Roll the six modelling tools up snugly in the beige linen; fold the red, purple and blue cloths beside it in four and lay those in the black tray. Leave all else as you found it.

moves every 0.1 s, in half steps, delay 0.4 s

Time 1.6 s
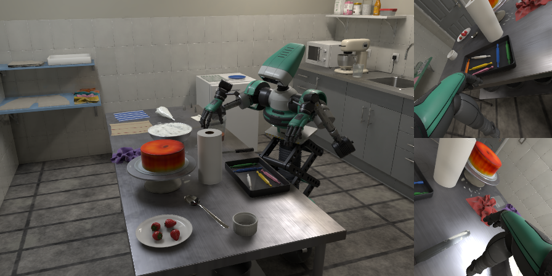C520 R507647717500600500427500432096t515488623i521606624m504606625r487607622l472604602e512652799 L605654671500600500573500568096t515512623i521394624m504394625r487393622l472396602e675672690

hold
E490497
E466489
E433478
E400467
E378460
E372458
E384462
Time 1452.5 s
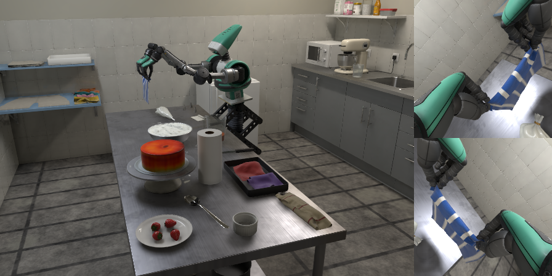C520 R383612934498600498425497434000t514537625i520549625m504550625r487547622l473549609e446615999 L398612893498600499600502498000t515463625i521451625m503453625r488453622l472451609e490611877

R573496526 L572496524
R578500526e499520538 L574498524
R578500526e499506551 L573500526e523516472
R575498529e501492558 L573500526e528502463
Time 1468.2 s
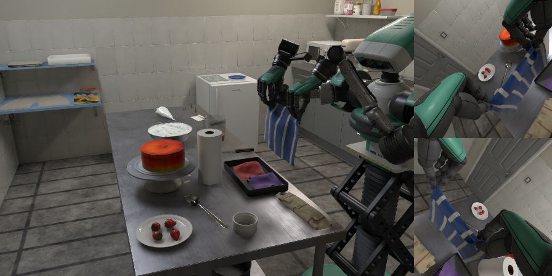C520 R561584578498600499425498433000t514537625i520549625m504550625r487547622l473549609e584596656 L576584537498600500600502499000t515463625i521451625m503453626r488453622l472451609e642594493

B500509500
B500505500
hold
hold
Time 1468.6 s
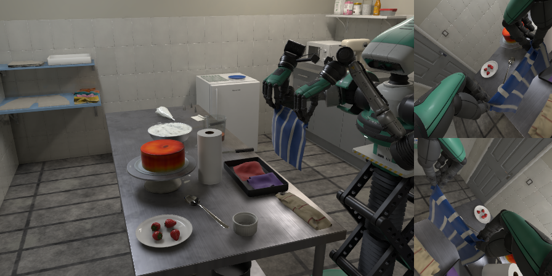C520 R564584571498600499425498434000t514537625i520549625m504550625r487547622l473549609e587596648 L578584530498600500600502499000t515463625i521451625m503453626r488453622l472451609e644594486

hold
hold
hold
hold
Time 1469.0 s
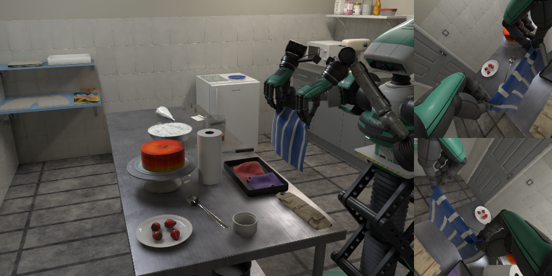C520 R564584571499600498425498434000t514537625i520549625m504550625r487547622l473549609e588596647 L578584530498600500600502499000t515463625i521451625m503453626r488453622l472451609e645594484

hold
hold
hold
hold
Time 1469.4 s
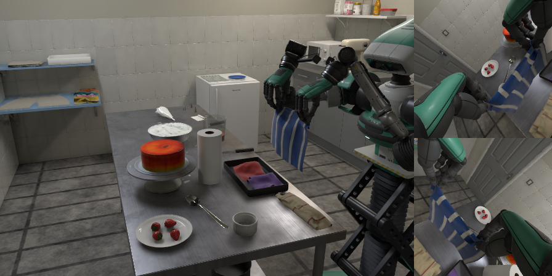C520 R564584570498600498425498434000t514537625i520549625m504550625r487547622l473549609e588596647 L578584529498600500600502499000t515463625i521451625m503453626r488453622l472451609e645594484

hold
hold
hold
hold
hold
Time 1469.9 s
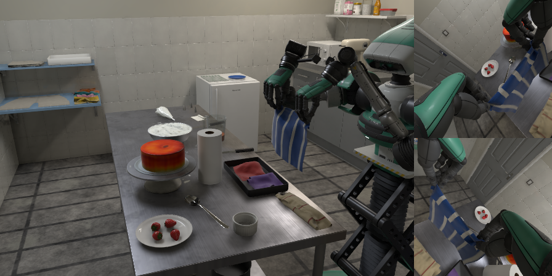C520 R564584571499600498425498434000t514537625i520549625m504550625r487547622l473549609e588596647 L578584530498600500600502499000t515463625i521451625m503453626r488453622l472451609e645594484

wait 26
R500506500 L500506500
R500520500e496524492 L500520500e492526504
R498536499e493544489 L498536499501500498500e487546506
R496550499501500498500e491558488 L496550499e485560505
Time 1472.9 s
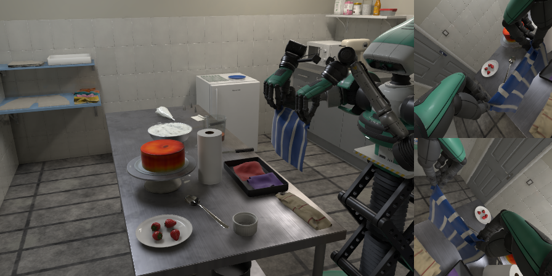C520 R564584571499600498425498434000t514537625i520549625m504550625r487547622l473549609e588596647 L578584530498600500600502499000t515463625i521451625m503453626r488453622l472451609e645594484

R496550499e492556493 L497550497e489558502
R498548499e492554493 L498548499e489556500
R502542501e489548494 L502542501e487550500
R502538501e488546491 L502538501e485548499
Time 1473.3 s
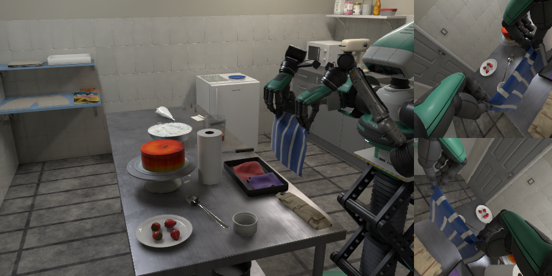C520 R564591570499600498425498434000t514537625i520549625m504550625r487547622l473549609e587604646 L578591530499600500600501499000t515463625i521451625m503453626r488453622l472451609e643602485

R499544502e488552491 L500544500e485552499
R500542500e488550491 L498542499e485550501
R500540500e488546491 L500540500e485548499
R500538500e486546491 L503538499e486544497
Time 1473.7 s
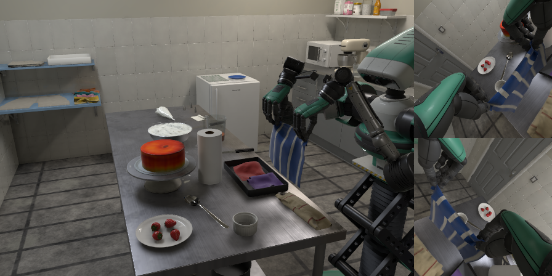C520 R563601570499600499425498434000t514537625i520549625m504550625r487547622l473549609e585615644 L578601530499600500600501499000t515463625i521451625m503453626r488453622l472451609e641614485

R502538501e486546493 L503538499e488542491
R502538501e484542496 L502538501e490538488
R502532501e484534498 L502532501e488532487
R503520503e482524496 L504520501e486522491
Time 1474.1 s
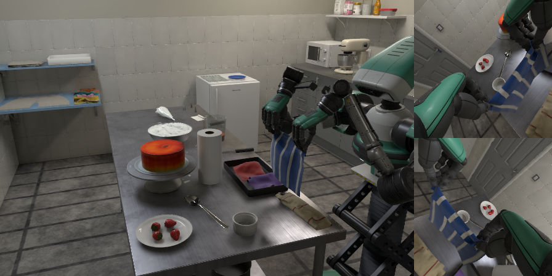C520 R563610570499600499425498434000t514537625i520549625m504550625r487547622l473549609e582626643 L578610529499600500600501499000t515463625i521451625m503453626r488453622l472451609e638624485

R505502504e490508498 L504504501499500502500
R504496501499500502500 L504496501
hold
hold
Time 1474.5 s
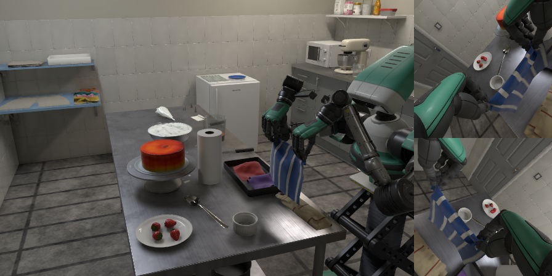C520 R563617570499600499425498434000t514537625i520549625m504550625r487547622l473549609e579633642 L578617530499600500600501499000t515463625i521451625m503453626r488453622l472451609e635631482

hold
hold
hold
hold
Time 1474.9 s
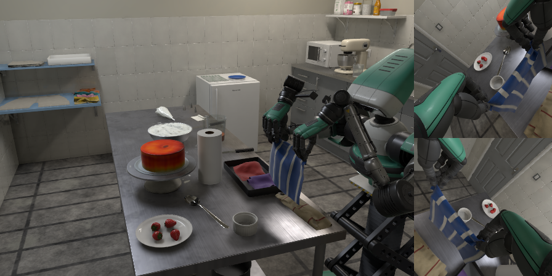C520 R564616570498600498425497434000t514537625i520549625m504550625r487547622l473549609e579633642 L579616530498600500600502499000t515463625i521451625m503453626r488453622l472451609e635631482

hold
R502504501 L503504499
R501510496e500498513 L501508496e511498487
R505520493e502494524 L503516492e518498479
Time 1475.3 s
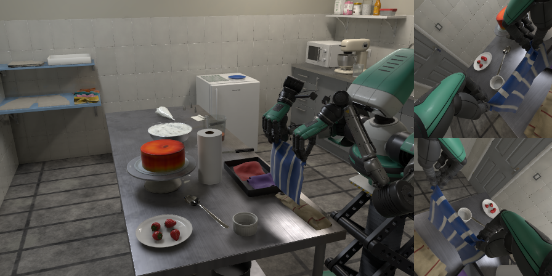C520 R564616570498600498425498434000t514537625i520549625m504550625r487547622l473549609e579633642 L578616530498600500600502499000t515463625i521451625m503453626r488453622l472451609e635631482

R508530490e502494529 L506522489e523502477
R510540489e505500532 L509528488e531506473
R509546488501500498500e506502530 L511530487e537502469
R509548488e506500530 L511534487e539498468
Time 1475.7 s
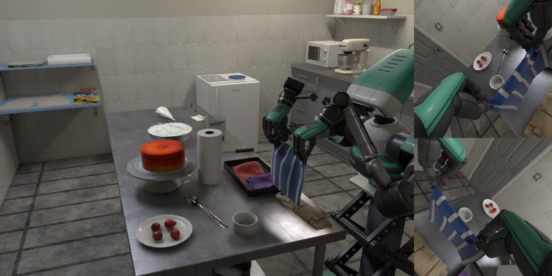C520 R564619569498600498425498434000t514537625i520549625m504550625r487547622l473549609e579633644 L579618529498600500600502499000t515463625i521451625m503453626r488453622l472451609e637631480

R509550488e505500527 L509536486e541498468
R510548489e506500525 L509536486501502498500e543496469
R511546487e505506517 L509534486e542496473
R510540489 L509528486e533502480
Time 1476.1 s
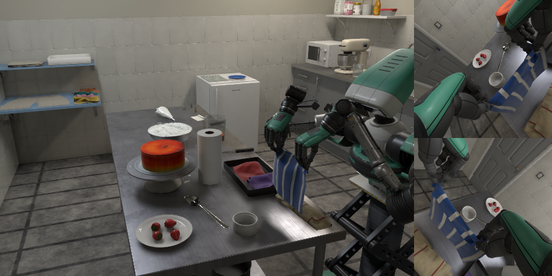C520 R566627567499600499425498434000t514537625i520549625m504550625r487547622l473549609e580632650 L580624527498600500600502499000t515463625i521451625m503453626r488453622l472451609e644631474

R510534491 L507524488e526508486
R505524493 L505518491e518510492
R503516497 L504512495
R502508501
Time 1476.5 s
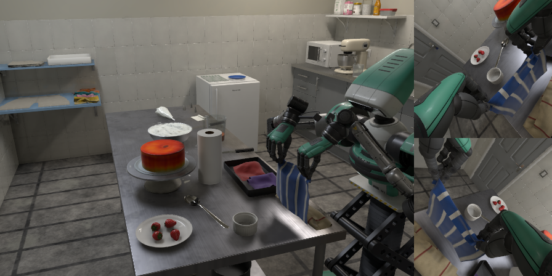C520 R568637564499600499425499434000t514537625i520549625m504550625r487547622l473549609e581634654 L582631524499600500600501499000t515463625i521451625m503453626r488453622l472451609e652631468

hold
hold
hold
hold
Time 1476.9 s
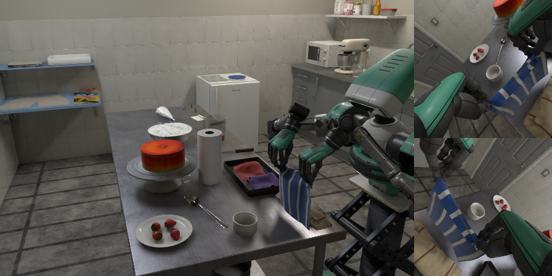C520 R569641563499600499425498434000t514537625i520549625m504550625r487547622l473549609e581635654 L583634523499600500600501498000t515463625i521451625m503453626r488453622l472451609e654632467

hold
hold
hold
hold
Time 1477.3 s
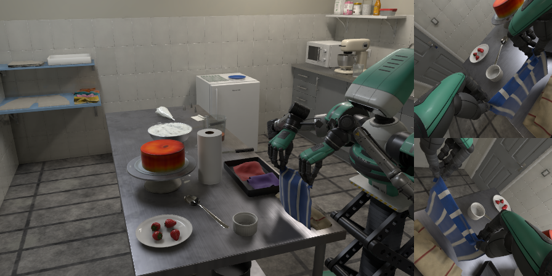C520 R569641563499600499425498434000t514537625i520549625m504550625r487547622l473549609e581635654 L583634523499600500600501499000t515463625i521451625m503453626r488453622l472451609e654632467

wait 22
R500502500 L502502501
R499506497 L502504501
R499510496502502501500 L503506499
R499514496 L501510498
R499516496 L501514498
R499518497 L501516498499500502500
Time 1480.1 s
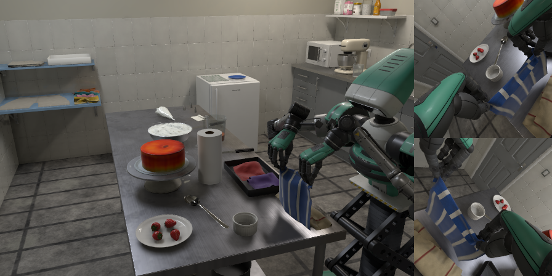C520 R569641563499600499425498434000t514537625i520549625m504550625r487547622l473549609e581636654 L583635523499600500600501499000t515463625i521451625m503453626r488453622l472451609e654632467

R497518497 L497516497
R494516498 L494516498
R489516496 L491516497
R487514495 L487514495
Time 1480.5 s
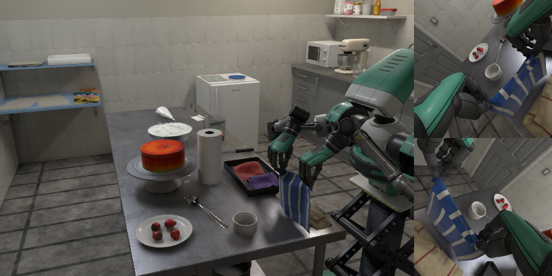C520 R569645562499600500425499434000t514537625i520549625m504550625r487547622l473549609e581637654 L583638522498600500600502499000t515463625i521451625m503453626r488453622l472451609e656634467

R483512494 L481512493
R481510495 L479510494
R477508494 L479508494
R477508494 L477508492
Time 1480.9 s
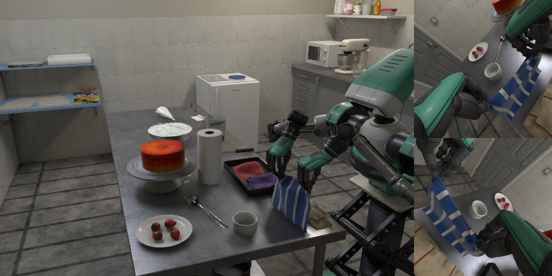C520 R567648561499600500425499434000t514537625i520549625m504550625r487547622l473549609e582639654 L581641522498600500600502499000t515463625i521451625m503453626r488453622l472451609e657635467

R477510494 L477508492
R477512494 L476510491
R475514493 L477512492
R477516492 L477514492
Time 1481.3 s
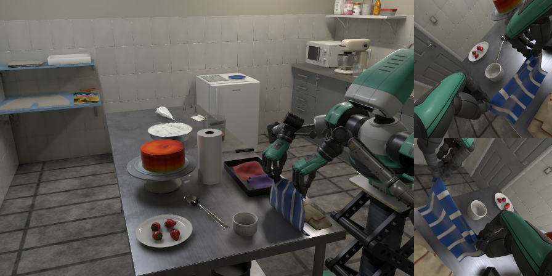C520 R561650560499600500425499434000t514537625i520549625m504550625r487547622l473549609e582639653 L576643520498600500600502499000t515463625i521451625m503453626r488453622l472451609e655636468

R477516492 L478514490
R475516493 L478514490
R474518495 L477516492
R477518494 L477518492
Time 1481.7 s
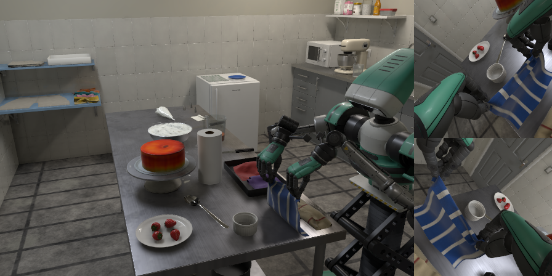C520 R557653558499600500425499434000t514537625i520549625m504550625r487547622l473549609e582640652 L571645518498600500600502498000t515463625i521451625m503453626r488453622l472451609e654637469

R479516492 L479518492
R479518492 L481518493
R481520493 L481520493
R483520494 L481520493
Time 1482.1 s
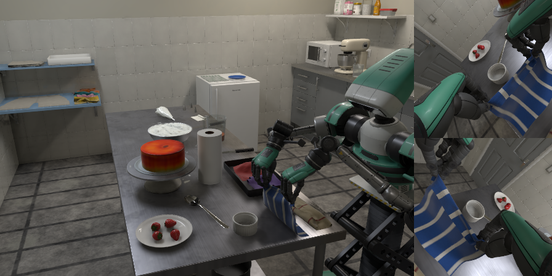C520 R551657557499600500425499434000t514537625i520549625m504550625r487547622l473549609e582642651 L566650516498600500600502499000t515463625i521451625m503453626r488453622l472451609e653639470

R483520494 L481520493
R481520493 L481520493
R481520493 L481520493
R483520494 L484520492
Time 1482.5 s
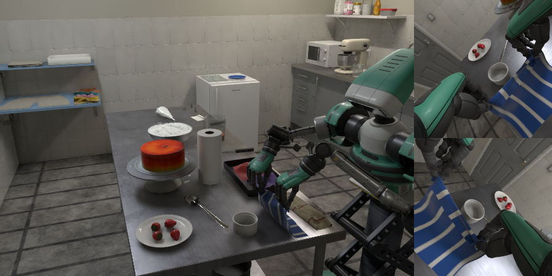C520 R548661555499600500425499434000t514537625i520549625m504550625r487547622l473549609e582643650 L562653515498600500600502499000t515463625i521451625m503453626r488453622l472451609e652640471

R485520495 L483520494
R485520495 L485520495
R484518496 L487518495
R488514498 L489514496
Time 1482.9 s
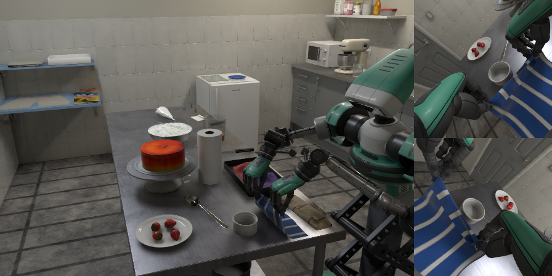C520 R544666554499600500425499434000t514537625i520549625m504550625r487547622l473549609e582645649 L558658513498600500600502499000t515463625i521451625m503453626r488453622l472451609e651642472

R492510497 L491510497
R494506498 L494506498
hold
hold
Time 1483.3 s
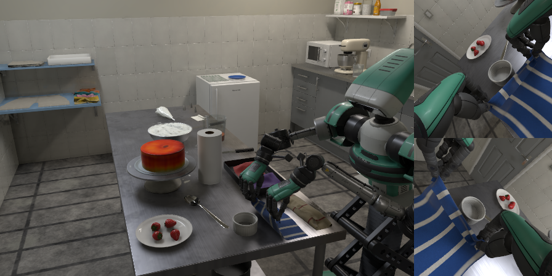C520 R541669553499600500425499434000t514537625i520549625m504550625r487547622l473549609e583646648 L555662513498600500600502499000t515463625i521451625m503453626r488453622l472451609e650643473

hold
hold
hold
hold
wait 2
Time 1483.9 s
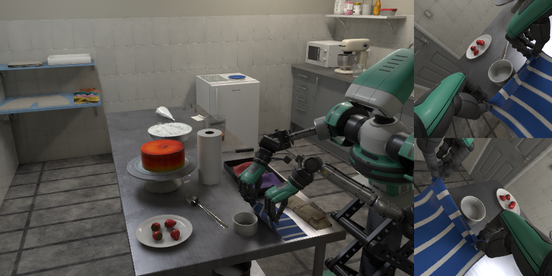C520 R540670552499600500425499434000t514537625i520549625m504550625r487547622l473549609e583646647 L554662512498600500600502499000t515463625i521451625m503453626r488453622l472451609e650643473

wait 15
R500502500 L503502499
R502504501 L506504500
R504506501 L509506503
R506506502 L513508505
R508506503498498499500 L517510506e512500491
R511506504e500498511 L521512508e514500490
R513506505 L523510508
R515506505 L523510508
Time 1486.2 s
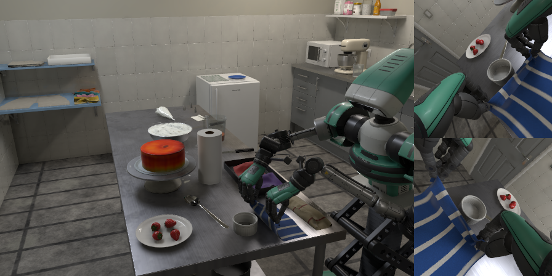C520 R541671552499600500425499434000t514537625i520549625m504550625r487547622l473549609e583647648 L556664513498600500600502499000t515463625i521451625m503453626r488453622l472451609e651644472

R518508504 L523510508
R517506506 L523510508
R517506506 L523510508
R517504506 L523510506
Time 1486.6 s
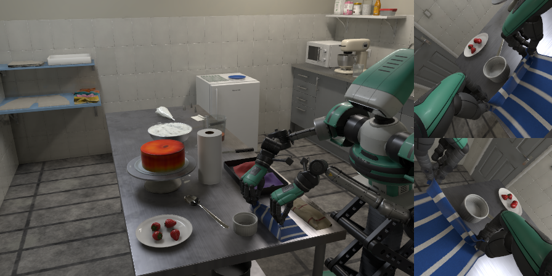C520 R544673553499600499425498434000t514537625i520549625m504550625r487547622l473549609e583647650 L561667515498600500600502499000t515463625i521451625m503453626r488453622l472451609e654645471

R517504506 L521510506
R514504507 L519512507
R513506505 L519514507501500498500
R512506502 L519514507
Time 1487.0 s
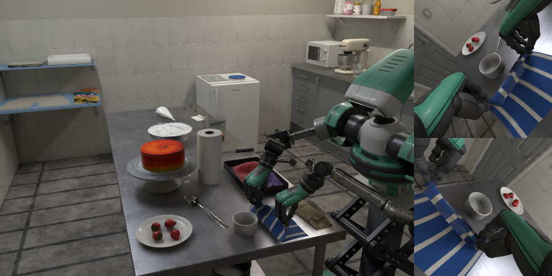C520 R547674554499600499425498434000t514537625i520549625m504550625r487547622l473549609e584648652 L565669516498600500600502499000t515463625i521451625m503453626r488453622l472451609e658646469

R514506503 L517514506
R513506505 L518516504
R511506506 L516514504
R509504505 L513510505
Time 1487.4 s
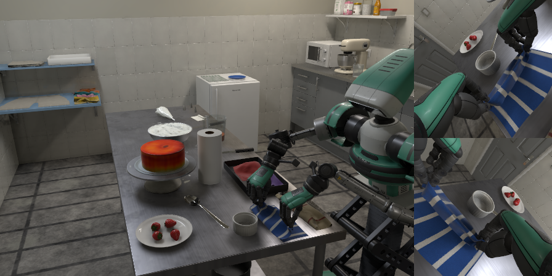C520 R550675555499600499425498434000t514537625i520549625m504550625r487547622l473549609e585649653 L569671518498600500600502499000t515463625i521451625m503453626r488453622l472451609e661647468

R506502502 L509508503
R504502501 L506504502
hold
hold
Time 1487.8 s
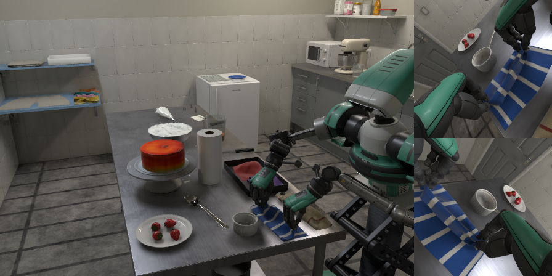C520 R552676556499600499425498434000t514537625i520549625m504550625r487547622l473549609e586650655 L572674518499600500600501499000t515463625i521451625m503453626r488453622l472451609e663648468

R500500500
hold
hold
hold
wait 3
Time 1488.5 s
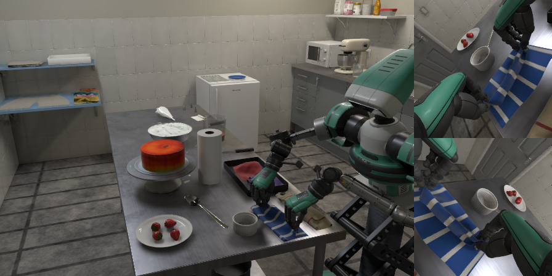C520 R552677556499600499425498434000t514537625i520549625m504550625r487547622l473549609e586650655 L573675519499600500600501499000t515463625i521451625m503453626r488453622l472451609e664648468

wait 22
R502498501501500498500 L502500501
R502498501503500497500 L503500499499500497500
R504500501506500496500 L503500499500500494500
R506500502506500494500 L504500501500500489500
R506500502508500490500 L506502502499500485500
R506498502510500489500 L506502502499500485500
R508500501511500487500 L506502502500500483500
R510500502511500487500 L506502502500500483500
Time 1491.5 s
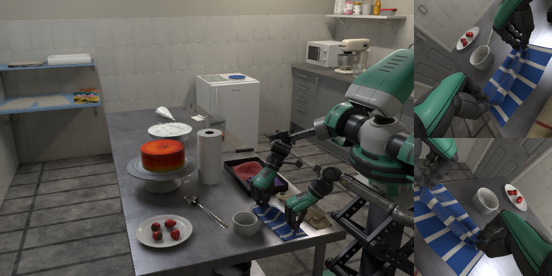C520 R553677557502600502425503434000t514537625i520549625m504550625r487547622l473549609e585649654 L574675519503600500600497499000t515463625i521451625m503453626r488453622l472451609e662648468

R508500501510500489500 L506504502500500483500
R506502500510500489500 L506504502499500485500
R504504501510500491500 L504506501500500489500
R504504501506500494500 L500508500500500494500
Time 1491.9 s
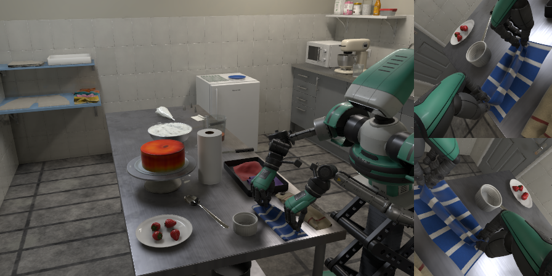C520 R555677557510599508426513434000t514537625i520549625m504550625r487547622l473549609e584648650 L575676519513599500599487499000t515462625i521451625m503453626r488453622l472451609e658647470

R502504501 L498508499499500496500
R500506500 L498510499
R497506501 L498508499
R497506501 L497508497
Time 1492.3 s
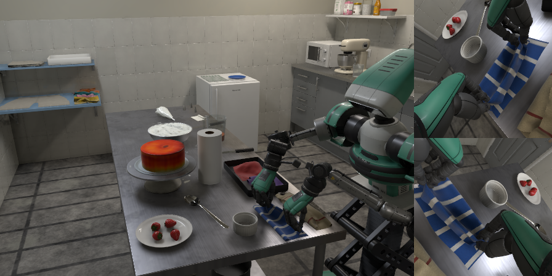C520 R556678558517597515427523436000t514537625i520549625m504550625r487547622l473549609e583647646 L576677519522597500597478499000t515462625i522451625m503453626r488453622l472451609e655647471

hold
R500502500 L500504500
hold
hold
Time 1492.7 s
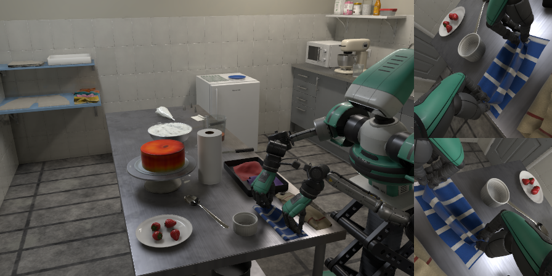C520 R556679557518597516427524436000t514537625i520549625m504550625r487547622l473549609e583648646 L575679519524597499597476499000t515462625i522451625m503453626r488453622l472451609e655648471

hold
hold
hold
Rt503516494i500492497m500498499r500503500l499503501 Lt502485494i499507497m501502498r499497500l500497501
